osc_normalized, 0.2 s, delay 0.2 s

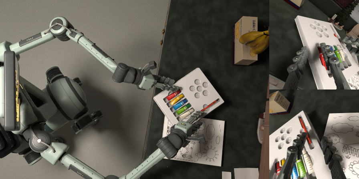R 675 -513 100, 76 -2 -65, -48 -69 -54, 39. L 670 -329 97, 66 -59 -46, -21 -73 65, 35. Camera 444 -380 1094, 8 12 -99, 82 -57 0

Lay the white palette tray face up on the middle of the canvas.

[-0.188, -0.122, -0.027, 0.009, -0.006, -0.221, 0.36, -0.051, -0.144, -0.026, 0.004, -0.004, -0.215, 0.44]
